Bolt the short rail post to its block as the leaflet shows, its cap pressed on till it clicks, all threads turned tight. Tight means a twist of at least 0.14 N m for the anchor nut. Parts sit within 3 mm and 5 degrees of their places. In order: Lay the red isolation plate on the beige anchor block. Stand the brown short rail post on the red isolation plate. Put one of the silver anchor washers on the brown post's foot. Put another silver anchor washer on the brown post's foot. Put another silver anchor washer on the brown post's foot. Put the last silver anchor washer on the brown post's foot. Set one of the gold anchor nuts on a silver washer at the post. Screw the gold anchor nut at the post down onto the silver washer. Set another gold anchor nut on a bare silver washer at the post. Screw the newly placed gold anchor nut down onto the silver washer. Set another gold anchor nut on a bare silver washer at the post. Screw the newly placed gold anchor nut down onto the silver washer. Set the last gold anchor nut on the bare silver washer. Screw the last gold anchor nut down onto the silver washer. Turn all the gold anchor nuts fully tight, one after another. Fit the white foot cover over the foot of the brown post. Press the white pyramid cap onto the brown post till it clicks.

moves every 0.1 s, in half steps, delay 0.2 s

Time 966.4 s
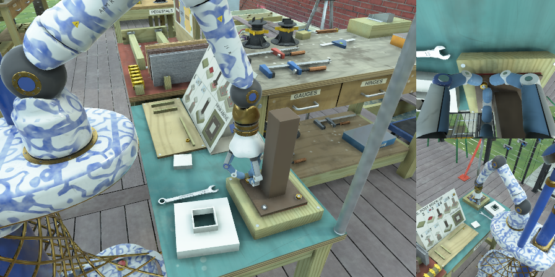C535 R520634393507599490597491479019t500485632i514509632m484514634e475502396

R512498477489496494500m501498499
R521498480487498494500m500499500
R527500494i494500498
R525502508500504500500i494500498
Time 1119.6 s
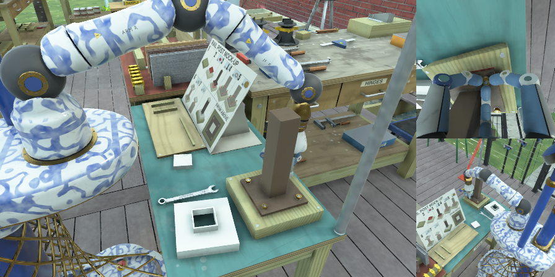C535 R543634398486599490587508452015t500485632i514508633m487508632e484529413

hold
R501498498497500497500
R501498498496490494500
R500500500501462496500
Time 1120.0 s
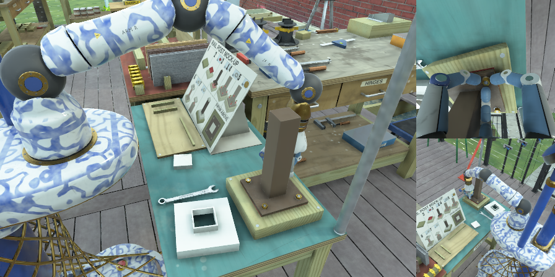C535 R543634398486599490587508452020t500482632i515509633m485509633e484529413

R500500500506438500500
R500500500507426504500
R499500502506424506500
R500500500504422506500
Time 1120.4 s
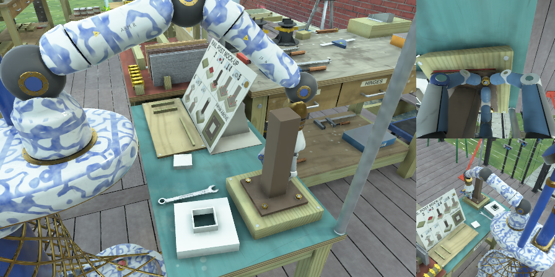C535 R544634398491599488596506474020t500482632i515509633m485509633e483526414

R500498500504424506500
R498498499504424508500
R498500499502434507500
R500500500501460504500
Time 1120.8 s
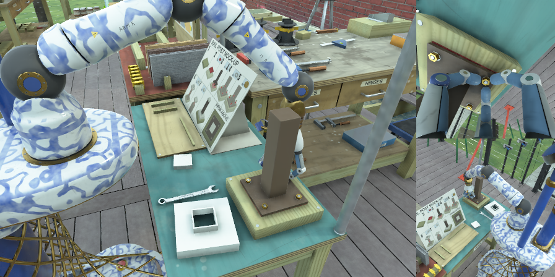C535 R544634398494599487595510530020t500482632i515509633m485509633e483523410

hold
hold
hold
hold
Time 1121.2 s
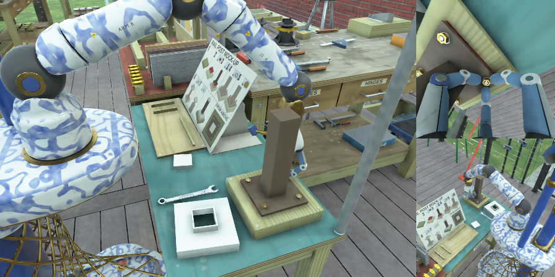C535 R544634398494599486581513558020t500482632i515509633m485509633e483522408

R500500500501500496500t500504501i496498500m503498500
R499500502500500494500t500505501m504497500
R499500502t500505500i495497500m504497500
Rt500505500i495497500m504497500
Rt500505500i495497500m504497500
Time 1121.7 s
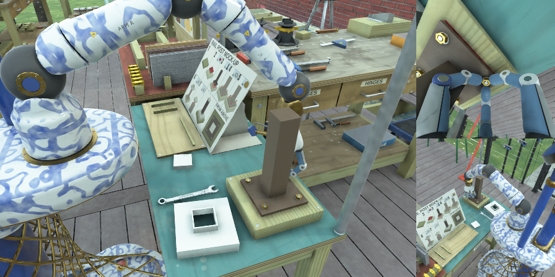C535 R544634398497599486581511558014t500485633i513507633m487508633e482521409

Rt500502498i496498497m504498497
Rt500503497i495497495m505498496
Rm504498496
Rt500502498
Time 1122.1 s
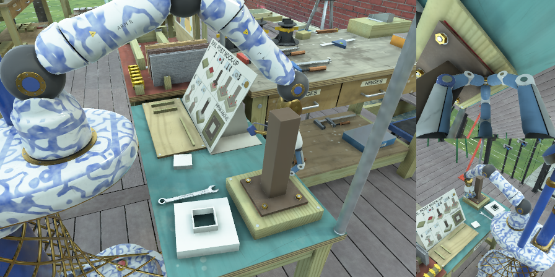C535 R544634398497599486581511558008t500488634i511506634m490506633e482521409

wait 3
Rt500503499i494497496
Rt500504498i493496495m505498497
Ri492496495m506497497
Ri491495494m507497496
Rt500505497i491495493m507496495
Ri490494492m508496494
Rt500506496i489494492m509496494
Rt500507496i489494491m509495493
Ri488493491m510495493
Rt500508495i487493490m511494492
Ri487492489
Ri486492488m512494491
Rt500509494m513493490
Ri485491487
Rt500510493i484491486m514493489
Rm515492489
Rt500511493i483490485m515492488
Rt500511492i482490484m516492487
hold
R500500500501502498500t500512491i481489482m517491486
R501500498501512498500
R501500498503522499500t500513491i480488481m518490485
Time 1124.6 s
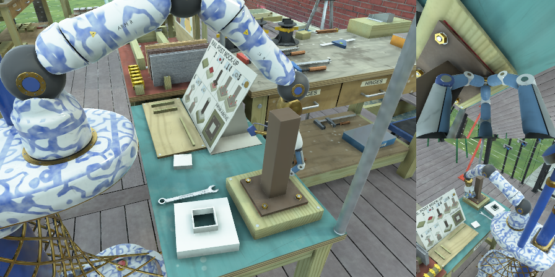C535 R544634398497599486581511558008t500488632i511506633m490506632e482521409

R501500498503528499500t500514490i479488480m519490484
R500500500501528498500
R500502500499522497500t500515489i477488478m519489482
R500500500500500500500t500515488i477487477m520488481
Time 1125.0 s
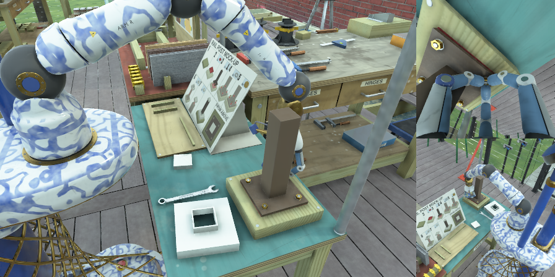C535 R544634398496599488589509545008t500488632i511506633m490506632e482521409

Ri476487476
hold
R500500500500500500500
hold
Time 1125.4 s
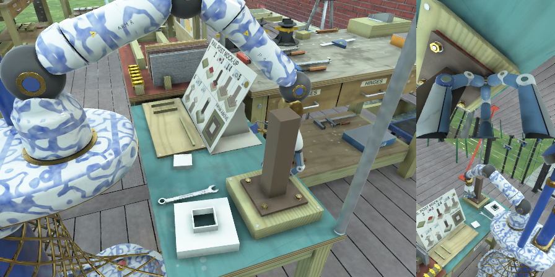C535 R544634398496599488590509543008t500488632i511506633m490506632e482521409

hold
R500500500501508498500
R501500498499518497500
R501502498498524499500
R500502500498526499500
R500502500498528499500
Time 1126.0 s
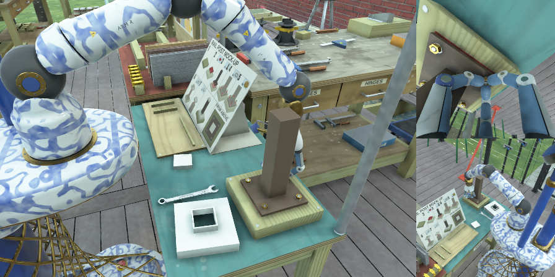C535 R544634398496599488592508539008t500488632i511506633m490506632e482521409

R500502500498528499500
R500502500498520499500
hold
hold
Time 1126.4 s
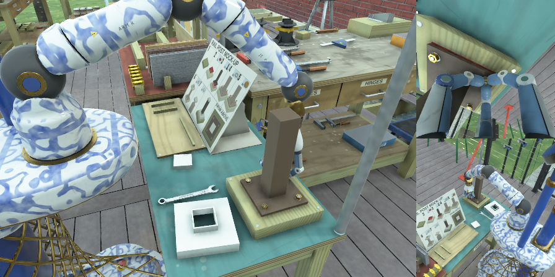C535 R544634398494599488597509521008t500488632i511506633m490506632e483523410

hold
hold
hold
hold
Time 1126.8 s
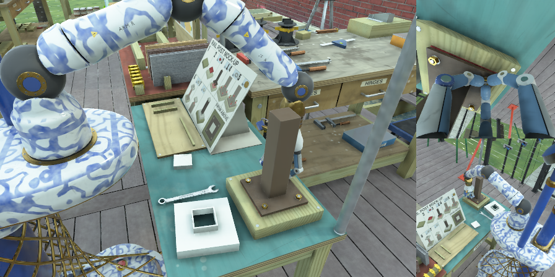C535 R544634398494599487598509517008t500488632i511506633m490506632e483523411

hold
R501500498499512497500
R501500498497522495500
R501500498497526495500
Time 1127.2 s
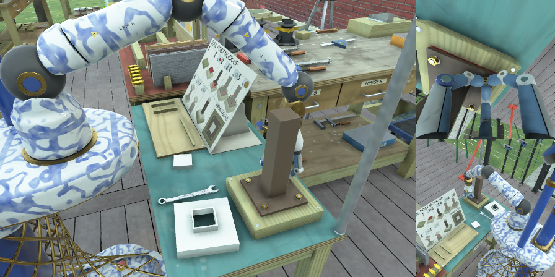C535 R544634398494599487598509517008t500488632i511506633m490506632e483523411

R501500498497526495500i475488475
R501502498499518497500
hold
hold
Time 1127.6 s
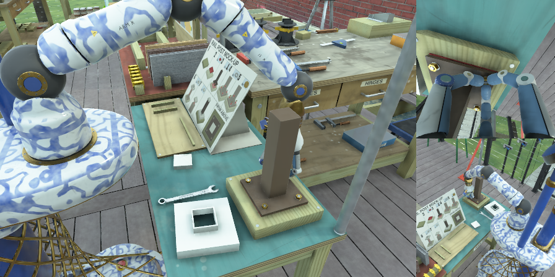C535 R544634398494599487600506501009t500488632i512505633m491507633e482523412

R500500500500500500500
hold
hold
hold
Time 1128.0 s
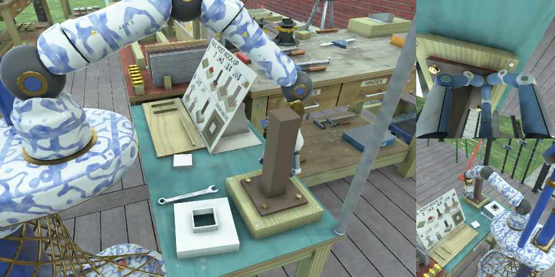C535 R544634398494599487600506499009t500488632i512505633m491507633e482523412

Rt501514490i477490479m517488484
Rt500506496i489496492m508494494
Rt500499500i500500501m500501500
R501502498i501501500m499501500
Rt500498500i502501500m498501500
Rt500497500i502502500m497501500
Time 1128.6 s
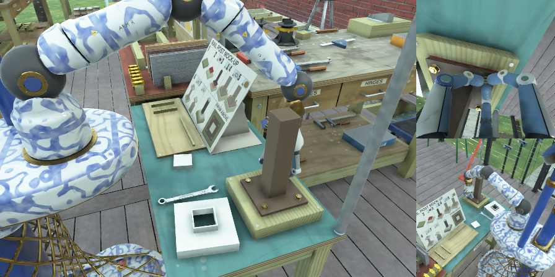C535 R544634398494599487600506499009t500488633i512505634m491507633e482523412

Rt500495500i504503500m495503500
Ri504504500m495502500
Ri502503499
Rm498500500
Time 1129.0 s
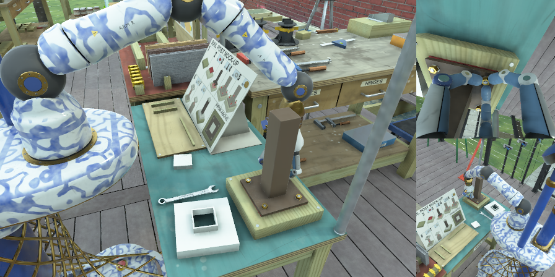C535 R544634398494599487600506498015t500484632i515506633m488508633e482524412

hold
R500492500i499500500
R500484500
R503474503500504500500
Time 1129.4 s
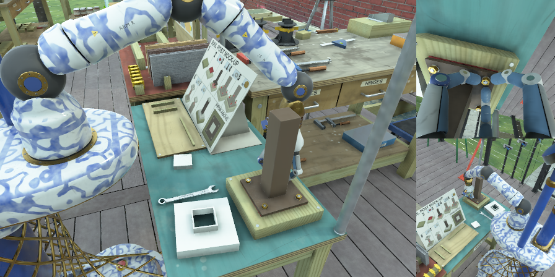C535 R544634398494599487600506498021t500482632i516509632m484509633e482524412

R510470508500508500500
R532474500499528502500
R551484485498554506500
R553494461497572508500
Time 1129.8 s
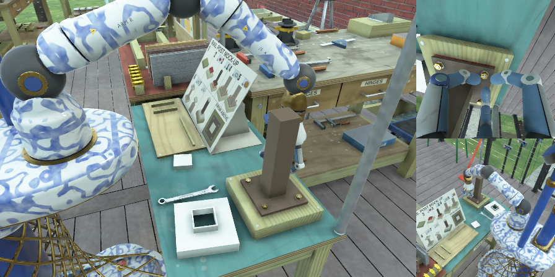C535 R545629399493599487600506493021t500482632i516509633m484509633e481522413

R539498439496576505500
R524500422496576505500
R511504415496574507500
R491512425496558505500
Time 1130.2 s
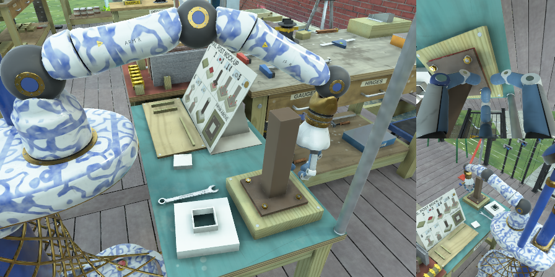C535 R554627390483598490583509445021t500482632i516509633m484509633e488535404

R470518444499534502500
R471520467500516500500
R485522487
R499520497
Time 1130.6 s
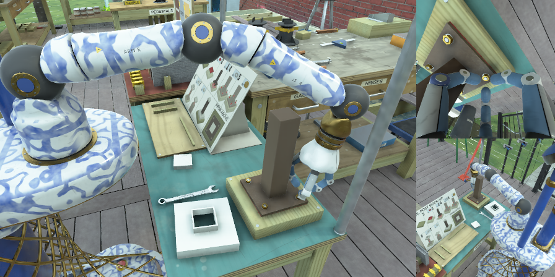C535 R551630376478597497558511419021t500482632i516509633m484509633e491540394

R499514502
hold
hold
R500500500
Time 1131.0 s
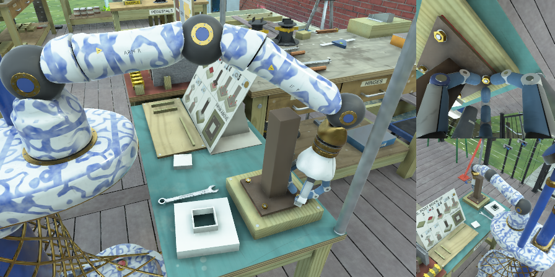C535 R550634375477597497558510419021t500482632i516509633m484509633e491541394

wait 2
R500500500503502499500t500504500i496498500m504497500
R502502501505502497500t500505500
Ri496497500m504497500
R500500500t500504500i496497500m505497500
Rt500504500i496497500m505498500
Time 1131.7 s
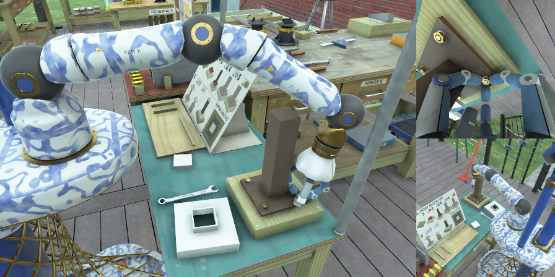C535 R550634375478598498557511419015t500485632i513508633m487508633e491540393

Rt500499500i500500499m505498500
Rt500503498i495497496m505497496
Ri494496495
Ri494497496
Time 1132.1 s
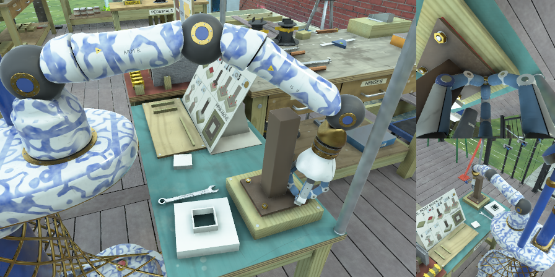C535 R551634375479598499557512419009t500487633i512507633m491505634e491540393

Rt500503498
Ri493496496m505498497
Rt500504497i492495495m505497496
Ri492495494m506497495
Rt500505497i491494494m507497495
Ri490494493m508496495
Rt500506496m508496494
Rt500507496i489493492m509495494
Rt500507495i488493491m510495493
Rt500508495i487492490
Rm511494492
Rt500509494i486492489m511494491
Ri485491488m512494490
hold
Rt500510493i484490487m513493490
Ri483490486m514493489
Rt500511492i483490485m515492488
hold
Rt500512491i482489484m516492487
Ri481488483m516491486
hold
Rt500514490i480488482m518491485
R500500500500502500500i479488481
R500500500498512499500t500514489i479487480m519490484
R500500500496522499500t500515488i478487479m519490483
R500502500494526498500
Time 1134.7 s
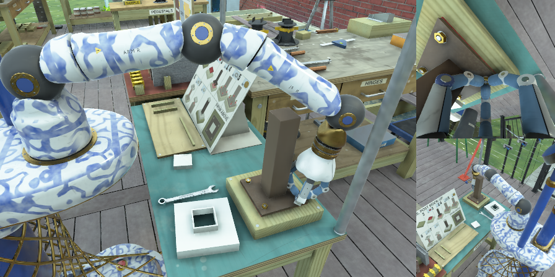C535 R550634375479598499556512418008t500488632i511507633m491505633e491540393

R500502500494526498500t500516487i477486477m520489481
R500502500496522499500
R500500500502492501500i476486476m521488481
hold
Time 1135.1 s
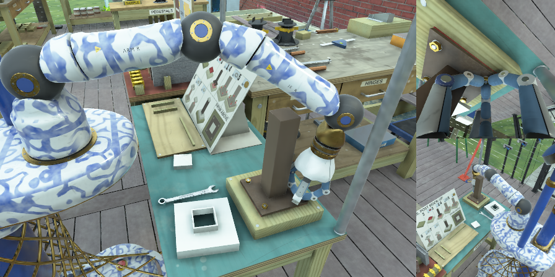C535 R550634375480598500541508409008t500488632i512507633m491506633e491539394

hold
hold
hold
R500502500498510499500t500513489i480487480m518491485
R500502500496520499500t500511491i482489483m515493488
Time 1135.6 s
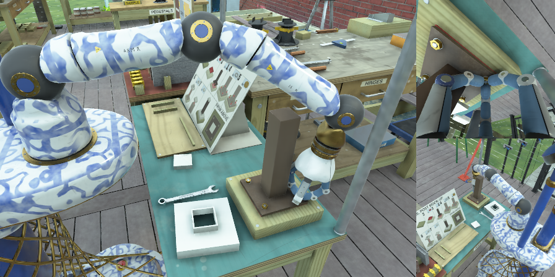C535 R550634375480598499546509412008t500488632i511507633m491505633e491539394

R500502500496524501500t500512491i481488482m516492487
R500502500496524501500t500514489i478488479m518491485
R500502500496524501500t500516487i476487476m519489482
R500502500496524501500i475487475m520488481
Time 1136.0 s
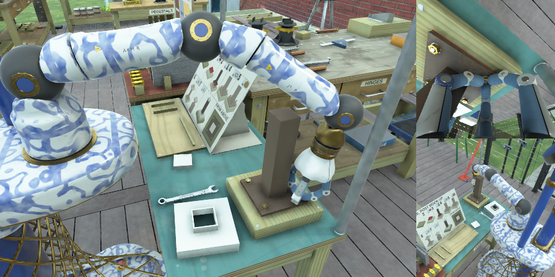C535 R550634375480598500536507407008t500488632i512506633m491506633e491539394

R500502500496516501500
hold
hold
R502504501500502500500t500513490i480490482m516491486
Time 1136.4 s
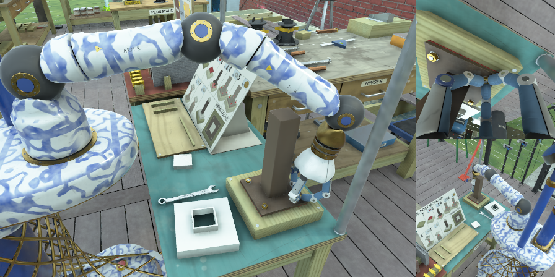C535 R550634375480598500523504403008t500488632i513506633m492506633e491540395

Rt500505497i492496495m506496496
Rt500499500i500500501m499500500
Rt500498500i501501500m499501500
R500502500t500498500i502501500m498501500
Rt500497500i503502500m498502500
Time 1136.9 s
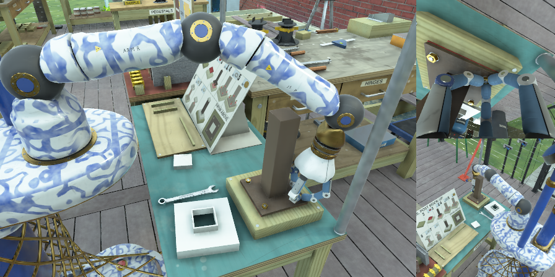C535 R550634375480598500522505403009t500488632i512506634m491506633e491540394

Rt500495500i505503500m494504500
Rt500497500i505503500m495503500
Ri504503500m496501500
hold
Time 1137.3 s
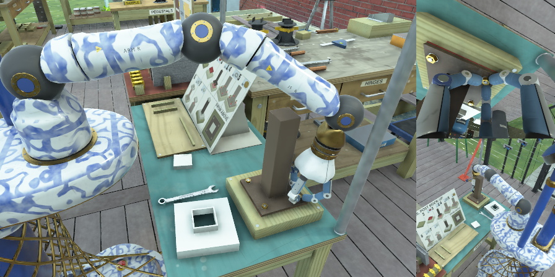C535 R550634375480598500522504402015t500484632i514508633m488508633e491540394

hold
Ri501501500
R500498500
Ri500501500
Ri499500500
Ri498499500
hold
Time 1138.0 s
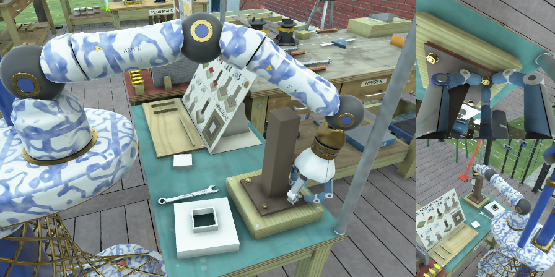C535 R550634376480598500522504402021t500482632i517511632m485509633e491540394

hold
Ri499499500
R501498498
R501492498
R500482500
R504472501
R508464503500498500500
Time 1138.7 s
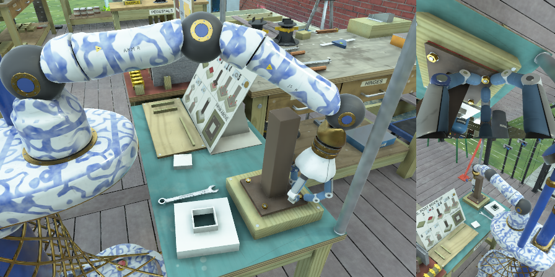C535 R551633375479598500522504402020t500482632i516509632m485509633e491540394

R513454511500490500500
R520440521501480498500
R523422525501470496500
R525406519502464494500
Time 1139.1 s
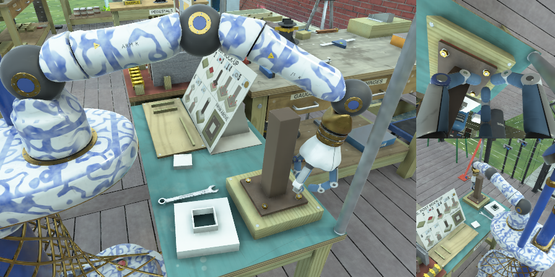C535 R553624377480598499526504404020t500482632i515509632m485509633e490536395

R520396511504460495500
R513392504504458495500
R509394499504456495500
R504392495506452496500
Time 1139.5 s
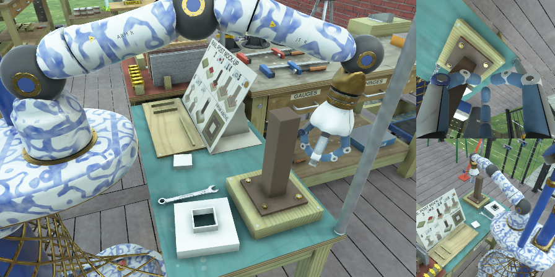C535 R557604380485599496551504414020t500482632i515509632m485509633e488528395

R496394488506448496500
R484400478504440493500
R468430464504428493500e453418503
R456468449506420496500
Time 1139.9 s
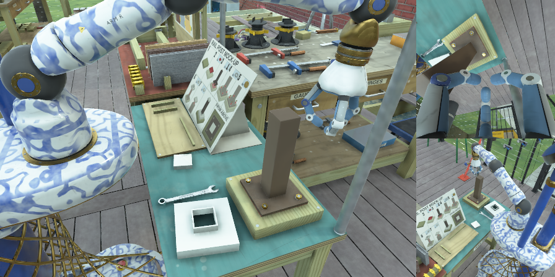C535 R558582378491599495579504439020t500482632i515509632m485509633e484516394

R458516437505418497500
R464552431507420498500
R470574433507422498500
R472582438507424498500
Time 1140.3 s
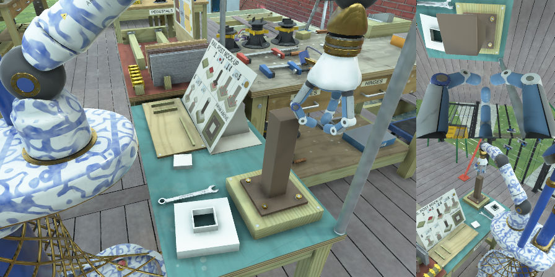C535 R550579367498600495600502492020t500482632i516509632m485509633e474501392

R468588449507422498500
R464592463506418496500
R458594480504416495500
R453592495504416495500
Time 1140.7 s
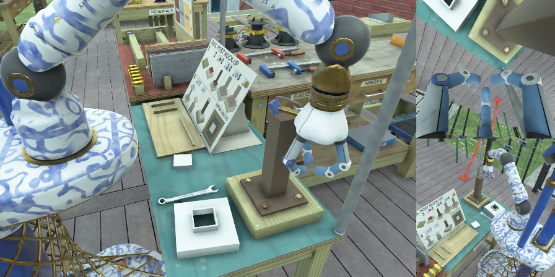C535 R543597355500600500588500547020t500482632i516509632m485509633e474499382

R453592516502416494500
R456586532500422494500
R461578546497432495500
R469566549497444495500
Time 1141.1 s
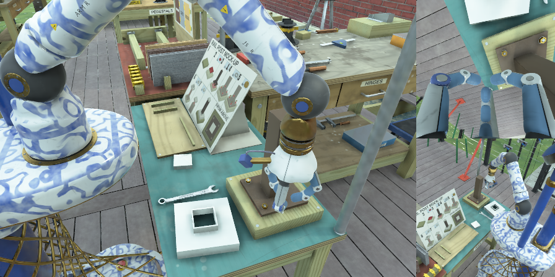C535 R534617356503600503546496589020t500482632i515509632m485509633e474500374

R479548546497458497500
R488534536498472499500
R494528523498484499500
R497524509
